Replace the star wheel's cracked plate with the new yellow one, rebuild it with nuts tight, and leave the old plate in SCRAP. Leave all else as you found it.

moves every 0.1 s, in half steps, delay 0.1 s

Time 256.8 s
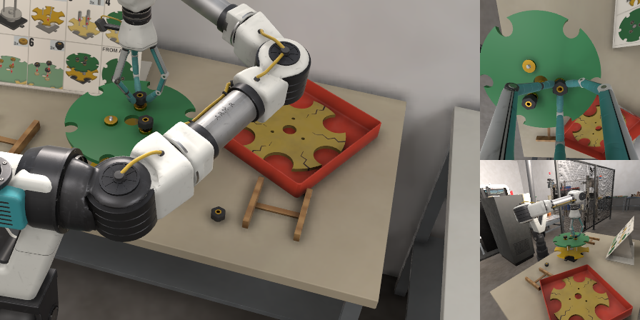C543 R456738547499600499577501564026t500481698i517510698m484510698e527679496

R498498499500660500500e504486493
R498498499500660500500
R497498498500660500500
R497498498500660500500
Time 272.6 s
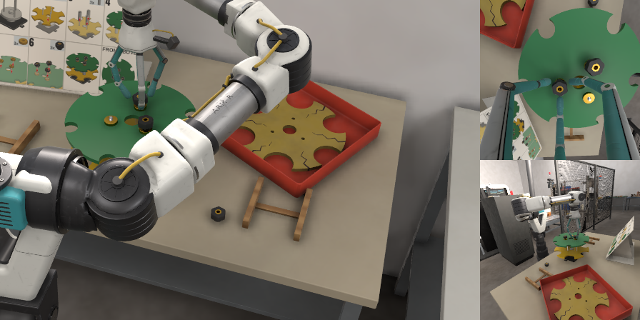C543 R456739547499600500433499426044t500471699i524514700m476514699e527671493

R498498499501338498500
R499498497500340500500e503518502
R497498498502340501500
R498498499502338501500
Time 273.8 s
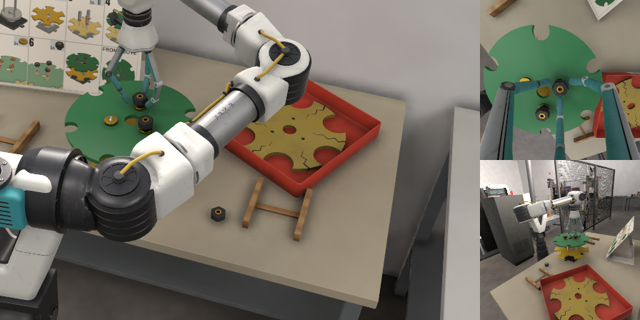C543 R456739547499600500588501548044t500471699i524514700m476514699e527679495

R497498498501338498500
R497498498501338498500t500505500i495497500m504497500e503508499
R497498498501338498500t500510500i491495500m509495500
R497496498500356500500t500502500i496498499m503498500
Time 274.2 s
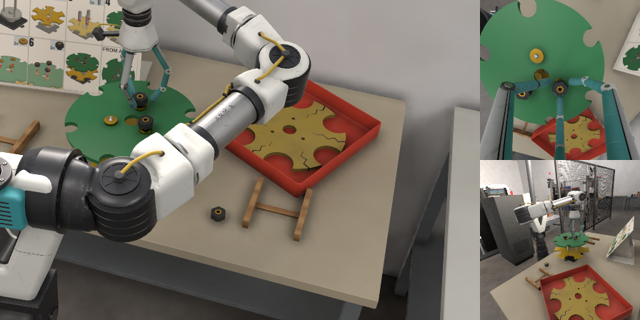C543 R456739547499600500528501596042t500473699i523513700m476514699e527681496

R498498499500390500500t500507498i489493496m511494497
R498498499500452500500t500513495i482489492m518490493
R499498497500530500500t500517494i478487491m522487491
R498498496500592500500t500515495m521489492
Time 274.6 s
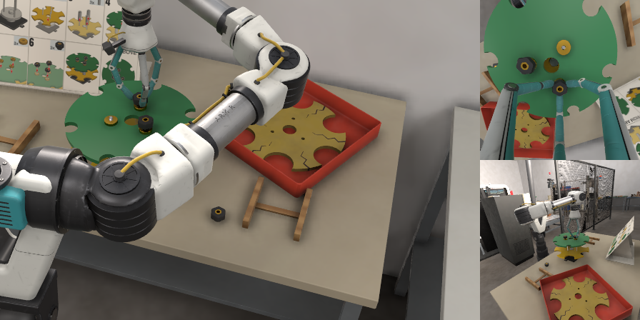C543 R456739547500600499464500593027t500480698i517510698m483509698e527682496

R498498496500628500500e502494497
R497498498500642500500i478487492
R497496498500646500500
R497496498500648500500e503488495
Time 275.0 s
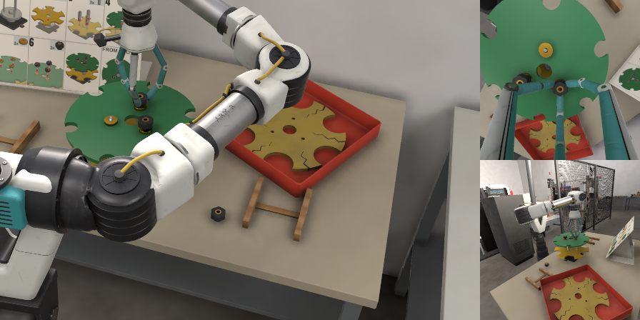C543 R456739547499600500521500598026t500481697i517510698m484510698e527681496

R497498498498650499500
R497498498498650499500
R497498498500650500500
R497498498500648500500e508490491
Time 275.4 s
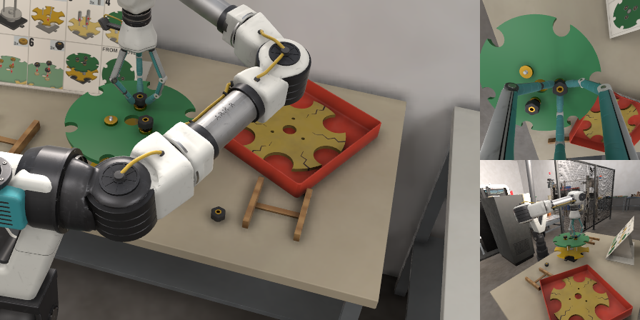C543 R456739547500600500586501551026t500481697i517510698m484510698e527679496

R498498496500648500500
R497498498499648502500
R497498498500650500500t500514496i477488491
R498498499500650500500e503490495
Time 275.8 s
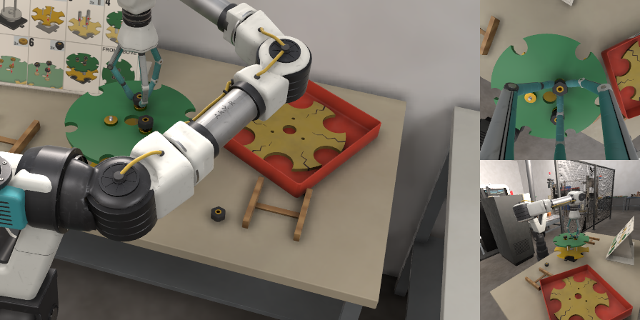C543 R456739547499600500596501471026t500481697i517510698m484510698e527677495

R497498498500650500500
R497498498500648500500
R498498499499648502500e504488493
R498498499497648501500
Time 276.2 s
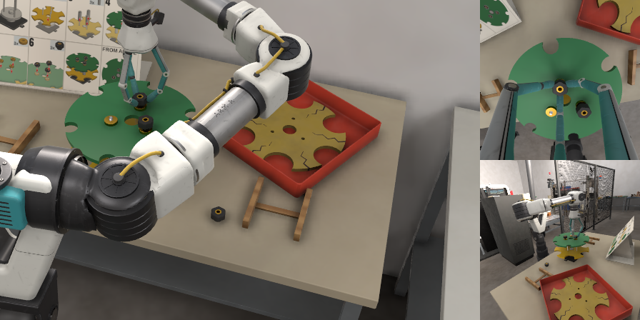C543 R456739547499600501534501406026t500481698i516510698m484510698e527675494

R498498499497650501500
R497498498498650499500
R497498498500650500500
R497498498500648500500e502484492
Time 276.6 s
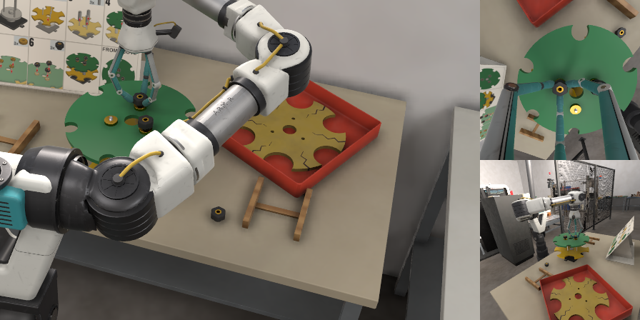C543 R456739547499600500453500412026t500481698i516510698m484509698e527672494

R499498497500648500500
R498498499500630500500t500507498i488494496m510494496
R499498497498594499500t500499500i499500500m500499500
R498498496498558499500i500501500m499500500
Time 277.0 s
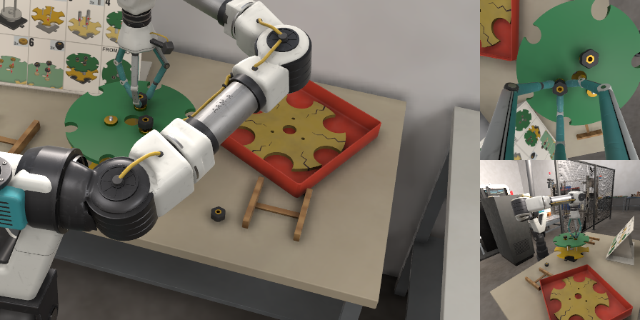C543 R456739547499600500405500469027t500480698i517509698m484510698e527670493

Rt500499500i501502500m498500500
R498498499500512500500t500498500i501502500m498499500
Rt500498500i502502500m498499500
Rt500497500i502502500m497500500
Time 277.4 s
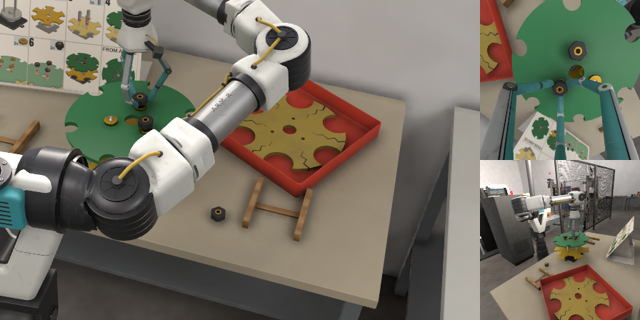C543 R456739547500600500401500486032t500478698i519511699m481512699e526669493

Rt500499500
R497498498500494500500i502501500m498501500
R497498498500458500500t500499501i503501500m498502500
R497498498500418500500t500497501
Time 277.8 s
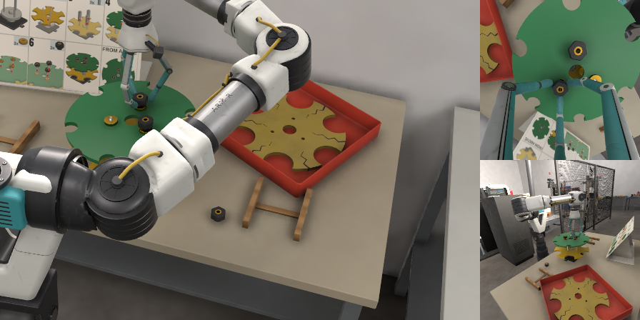C543 R456739547500600500401500486037t500476698i521513699m478512699e526670493

R497498498502388501500t500497501i502501501m498501501e505512499
R498496499503374499500
R499498497503368499500
R498498496501366498500t500499500
